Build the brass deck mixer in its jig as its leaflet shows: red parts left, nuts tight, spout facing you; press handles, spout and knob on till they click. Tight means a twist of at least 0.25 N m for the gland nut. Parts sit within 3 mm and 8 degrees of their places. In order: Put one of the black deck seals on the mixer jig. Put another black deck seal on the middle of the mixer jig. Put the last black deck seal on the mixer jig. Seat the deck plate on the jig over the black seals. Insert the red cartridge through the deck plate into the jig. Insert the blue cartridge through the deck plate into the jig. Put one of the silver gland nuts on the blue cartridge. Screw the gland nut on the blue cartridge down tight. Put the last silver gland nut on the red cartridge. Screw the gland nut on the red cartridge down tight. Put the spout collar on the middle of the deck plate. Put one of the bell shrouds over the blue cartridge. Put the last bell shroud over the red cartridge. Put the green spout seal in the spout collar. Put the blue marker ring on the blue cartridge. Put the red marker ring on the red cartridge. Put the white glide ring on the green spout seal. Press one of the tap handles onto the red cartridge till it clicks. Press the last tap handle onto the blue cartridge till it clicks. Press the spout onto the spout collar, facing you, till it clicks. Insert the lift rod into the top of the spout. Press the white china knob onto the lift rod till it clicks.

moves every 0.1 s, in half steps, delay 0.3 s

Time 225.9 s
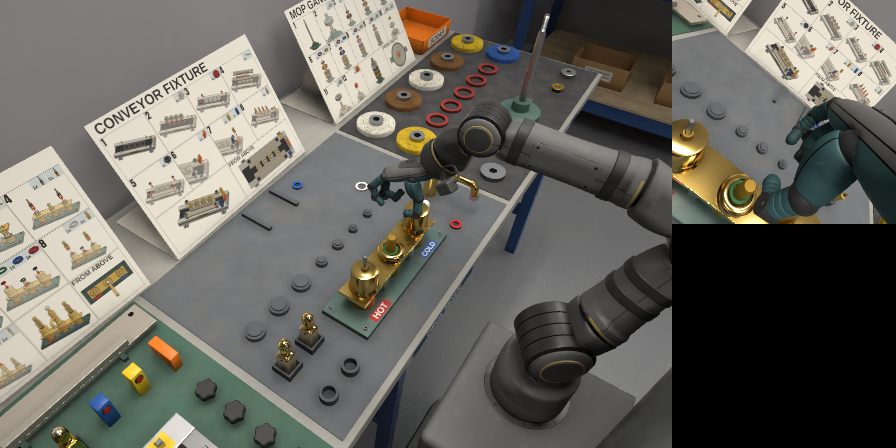C546 R523648406494599491417500556022t513515591i513564592m505537562e616618360

hold
R499498503
hold
hold
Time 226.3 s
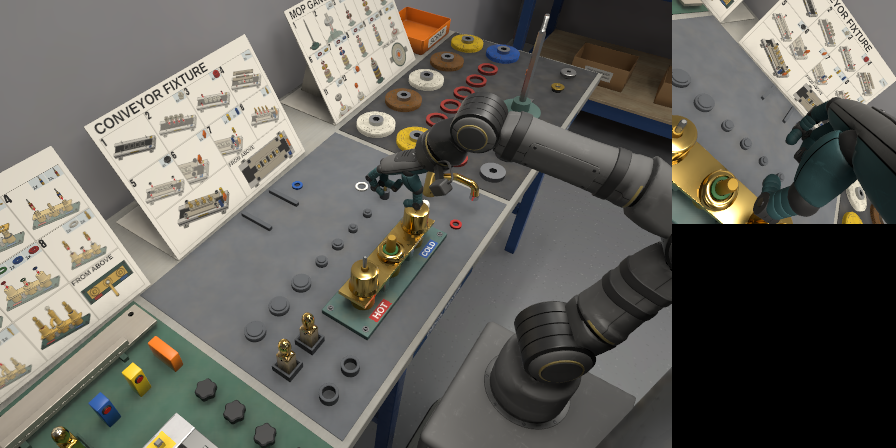C546 R523643405500600500417500556022t513515591i513564592m505537562e614616359

R497500504
R493494508502502499500
R481482520504508500500e466484483
R465472534508514498500e436474472
R445468552510518498500e406466469
R428474569509520496500e382466480
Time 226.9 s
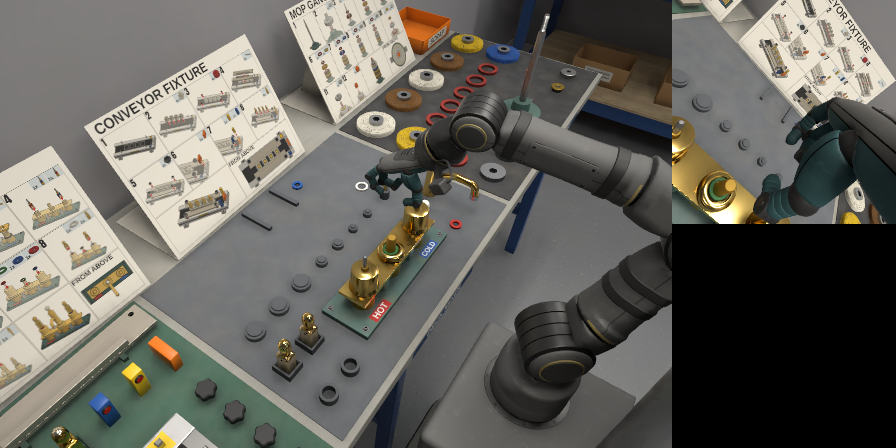C546 R522643406500600501417500556022t513515591i513564592m505537562e613616359

R415486588505520497500e368470500
R413504602502518499500e365480523
R418520613496518502500e375492545
R433530611493514503500
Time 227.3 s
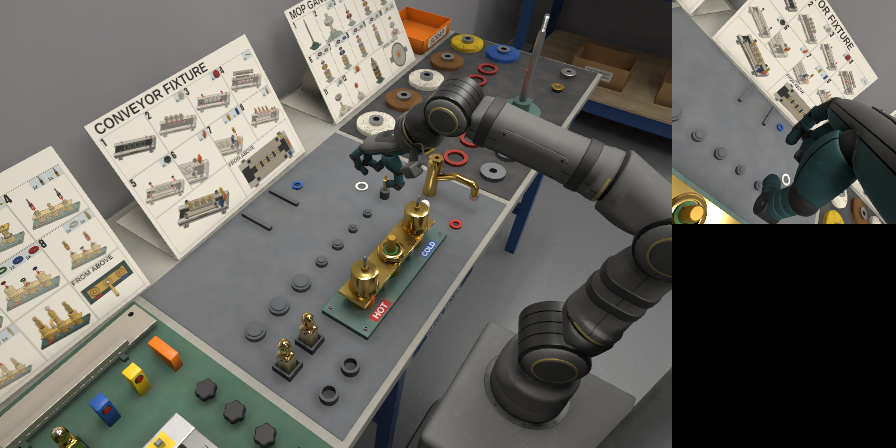C546 R513638416502600505423498564022t513515591i513564592m505537562e596610356

R449532599492512506500
R468526574492508506500
R482516546
hold
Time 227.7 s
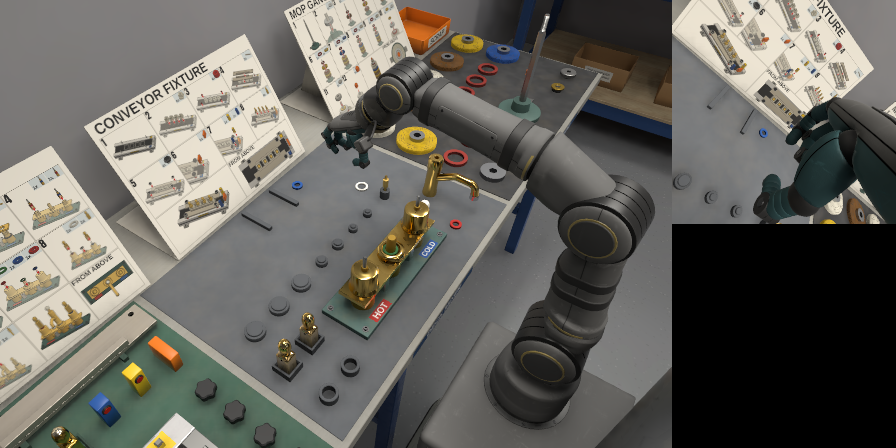C546 R502641432502600502429500571022t513515591i513564592m505537562e578610363

R498502510501502502500
hold
hold
hold
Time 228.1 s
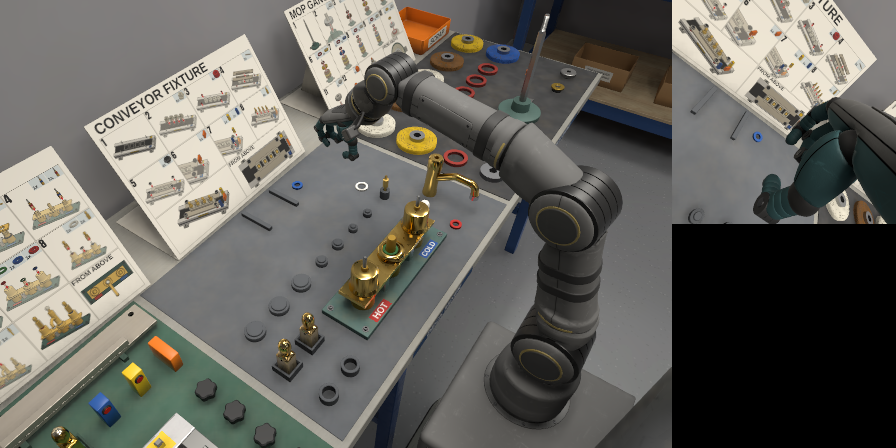C546 R499643438500600500431500572022t513515591i513564592m505537562e574611367

R492502511i500499500
R482510524
R467540544
R454574561
R446602574
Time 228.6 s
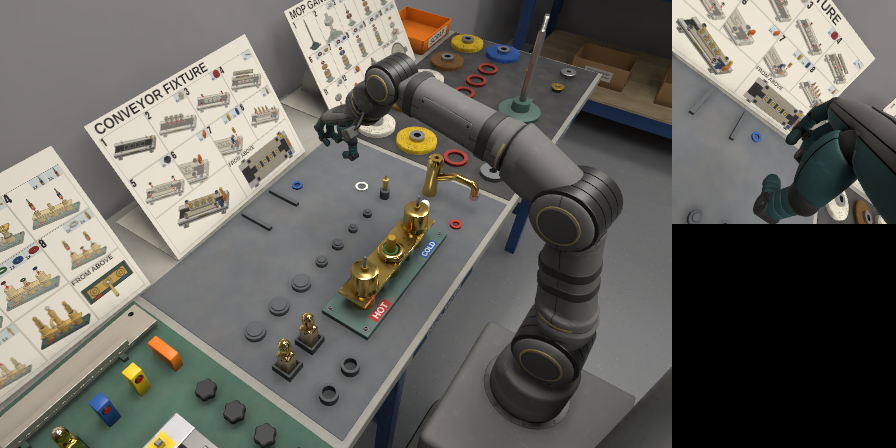C546 R499644439500600500431500572022t513515591i513564592m505537562e573611368

R442614580
R441618581
R441618581
R441620581
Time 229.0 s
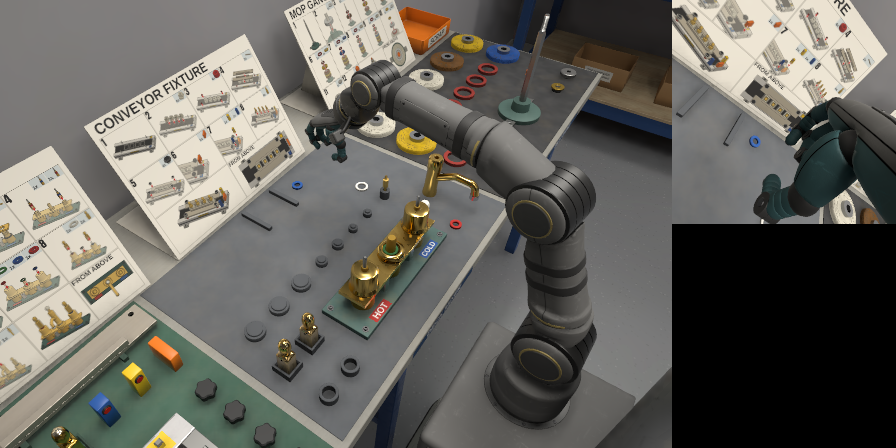C546 R492654448500600500431501572022t513515591i513563592m505537562e564615375

R442618580
R446608574
R454592563
R469562543
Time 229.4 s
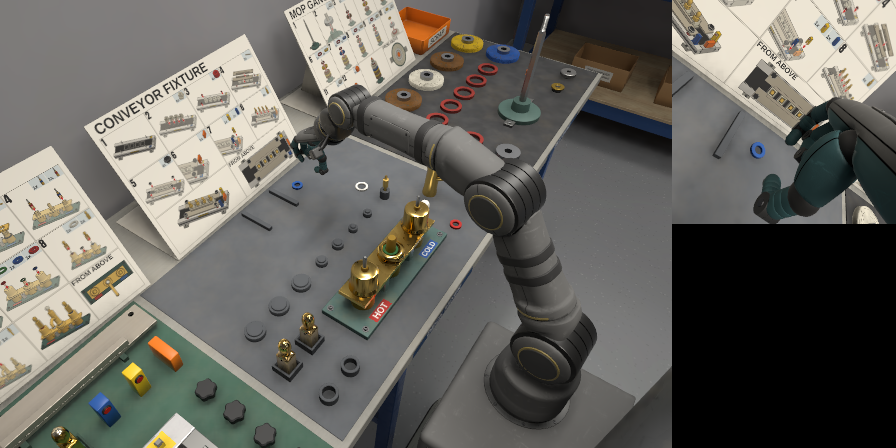C546 R483673460501600500431501572022t513515591i513563592m505537562e554624387

hold
R493512508
hold
hold
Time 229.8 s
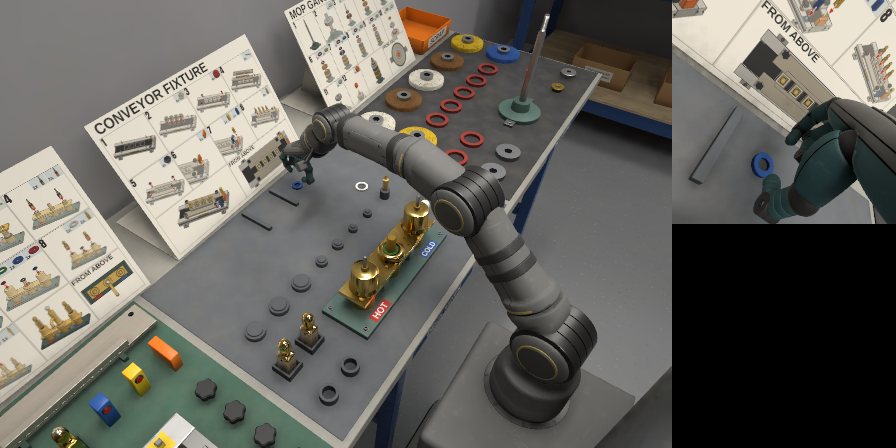C546 R477686470501600500431501572022t513515591i513563592m505537562e548634394

hold
R502508499
R505518496
R505534496
R503540496
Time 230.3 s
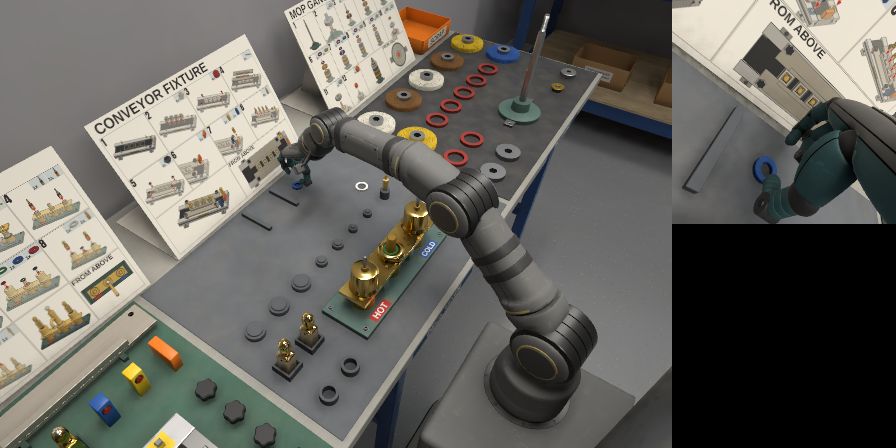C546 R476687470500600500431500572022t513515591i513563592m505537562e548634394

R502534499
hold
hold
Rt500502500i500497500
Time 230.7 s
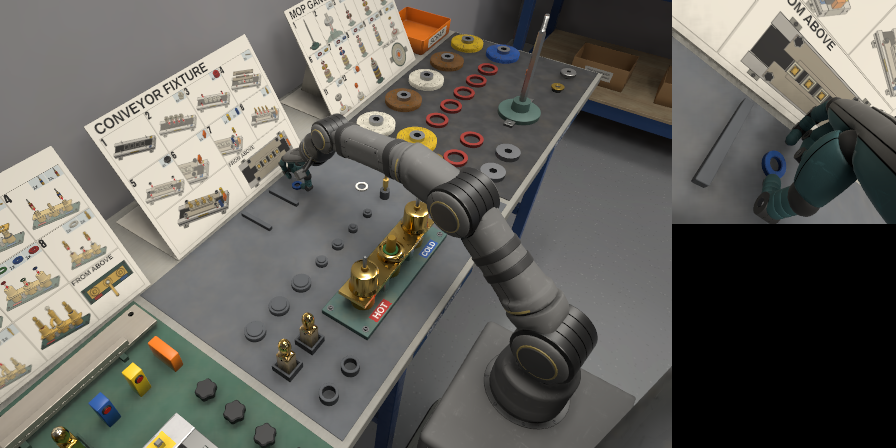C546 R476692469500600500431500572022t513515591i513563592m505537562e548634394

Rt501504500i501495500
Rt501505500
Ri501495500
Ri500495500
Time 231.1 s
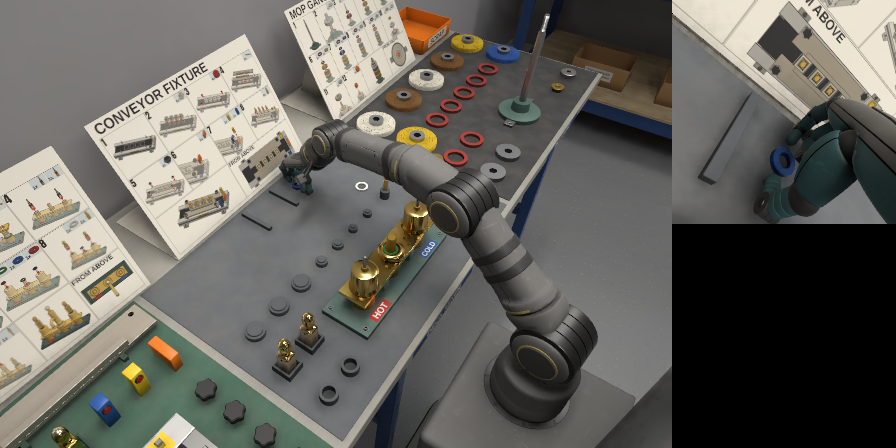C546 R476693470500600500431499572020t513517591i514562591m505537562e548634394

Ri500495500
Rt500502499i500495500
Rt501503500i501495501
Rt500501500i500499500
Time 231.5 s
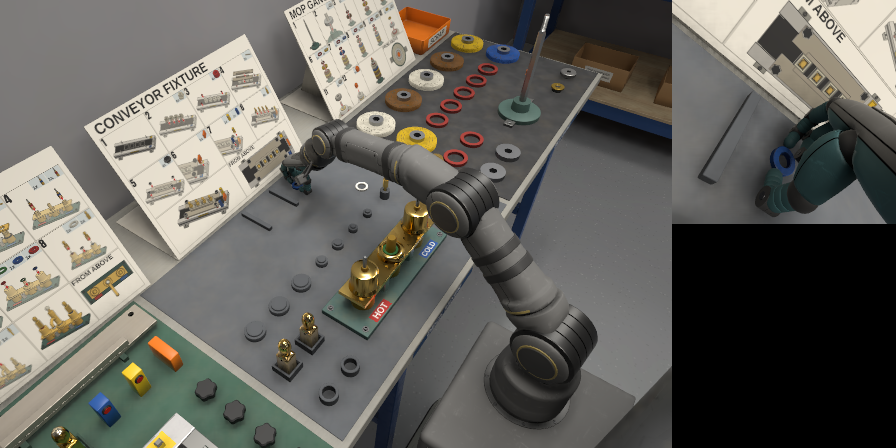C546 R476693470500600500431500572014t514520591i514557591m505537562e548634394

Rt500501499i500498499m500500499
Rm500500497
Rt500503499i501496499
Rm500500497
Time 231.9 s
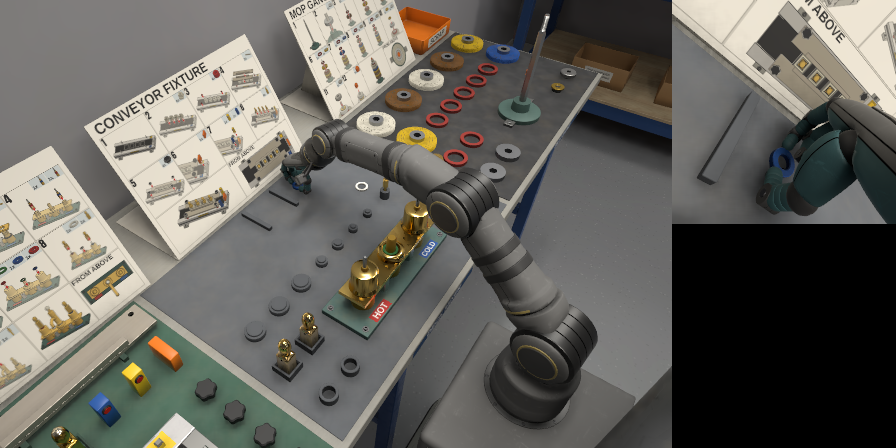C546 R476693470500600500431500572012t514521591i514555591m505537562e548634394

Rm500500497
hold
Rm500500497
hold
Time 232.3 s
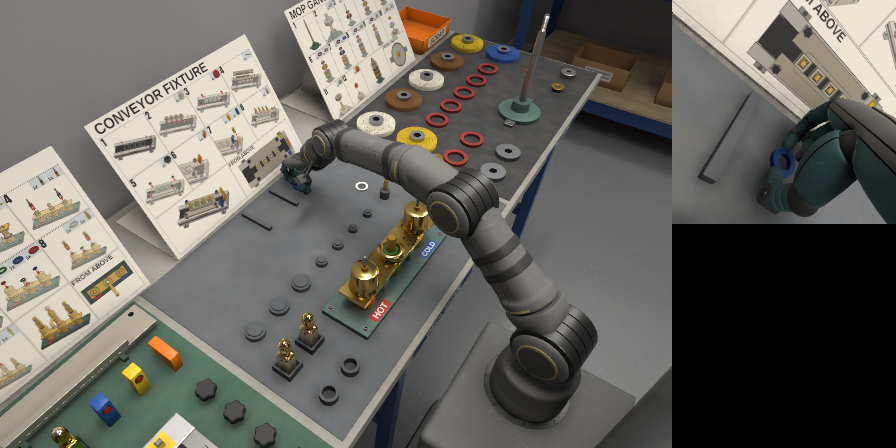C546 R476693470500600500431500572011t514522590i515555591m505537559e548634394

hold
R500500500
R500496500
R500490500
R502484499
R505470497t500501499
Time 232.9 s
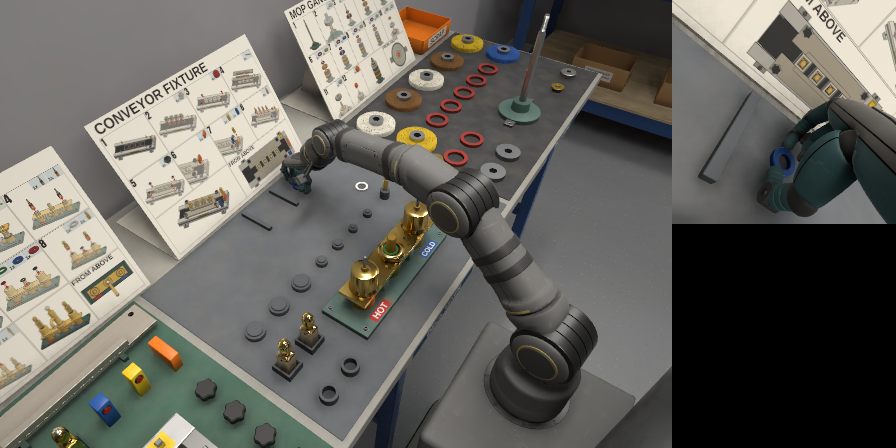C546 R476693470500600500431500572011t514522591i515555592m505537556e548634394

R514460491i500497499m500500501
R532450478
R555446461
R578438444
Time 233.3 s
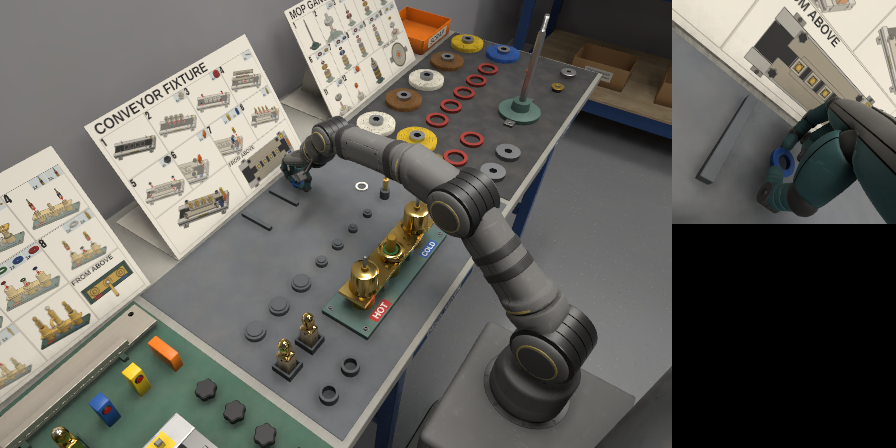C546 R477690469500600500431500572011t514522591i515555592m505537556e548633394

R596434431
R608430423
R612428419
R614426418i501496498
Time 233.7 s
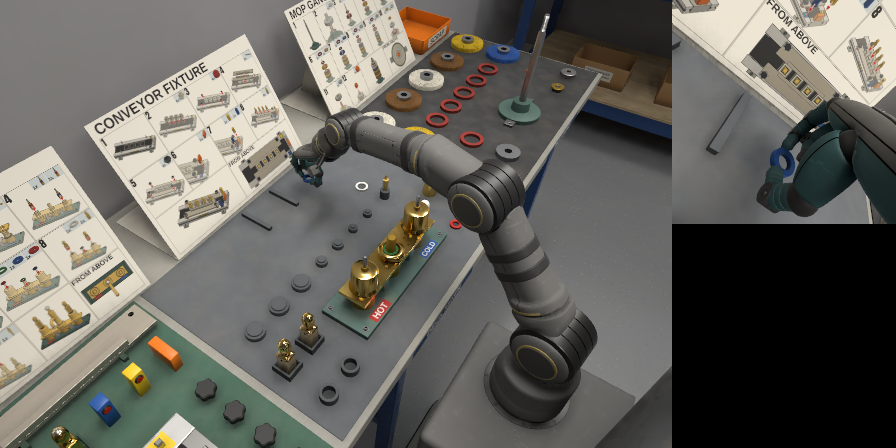C546 R487681462500600501431499572011t514522590i514555592m505537557e557622385

R614426418
R614428418
R614428418t500502499m500500499
R611430422
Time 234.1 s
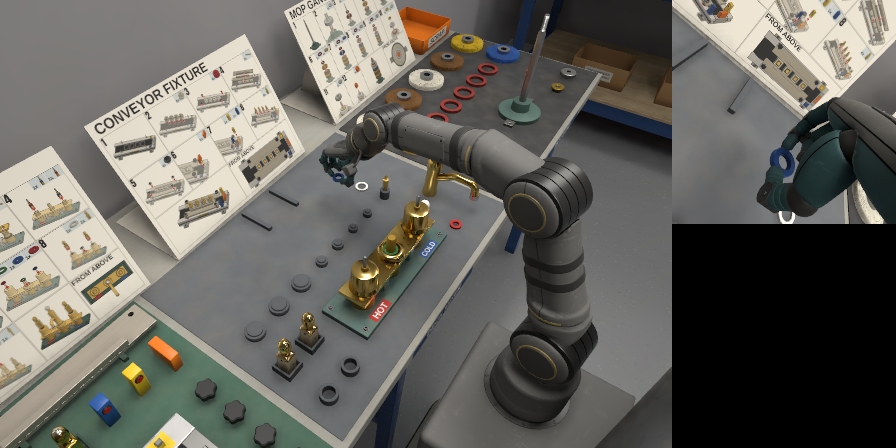C546 R504670449499600501431499572011t514522591i515555592m505537557e572612371

R608436423
R599456429
R591476435
R578498446
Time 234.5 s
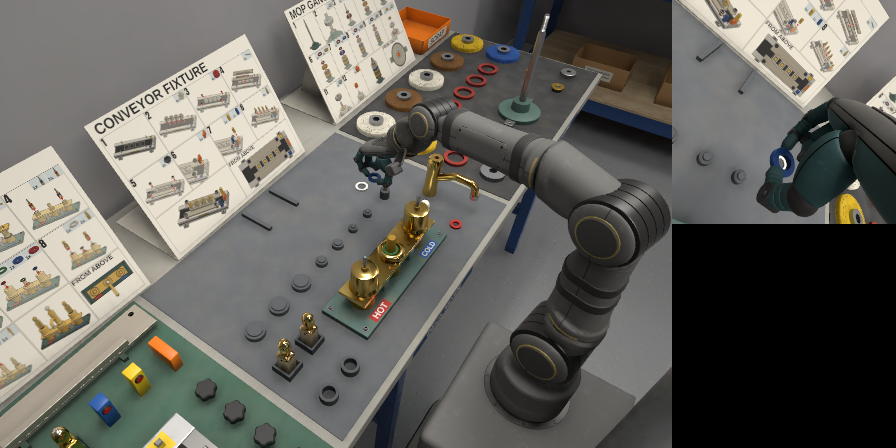C546 R521659436499600501431499572011t515522591i515555592m505537556e588609356

R561508456
R540510472
hold
hold
